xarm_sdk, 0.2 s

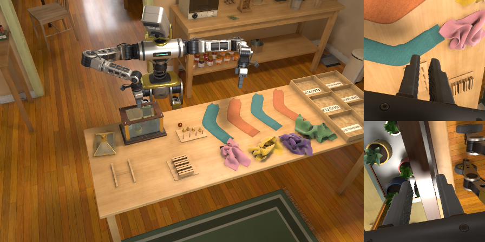R 351 -193 180, 0 0 -100, -99 -14 0, 33. L 445 428 317, 28 -9 -96, 93 -24 29, 14. Base. Camera 1832 -247 1449, -70 16 -69, 20 98 3
right.set_servo_cartesian([351.2, -192.6, 179.9, 179.7, -0.2, -81.7])
right.set_gripper_position(257)
left.set_servo_cartesian([445.2, 428.5, 317.3, 163.1, 0.7, 75.2])
left.set_gripper_position(105)
base.move(0.0, 0.0, 0.0)

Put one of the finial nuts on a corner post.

right.set_servo_cartesian([362.4, -165.1, 202.5, 179.7, -0.2, -80.2])
left.set_servo_cartesian([445.0, 428.6, 317.3, 163.1, 0.7, 75.2])
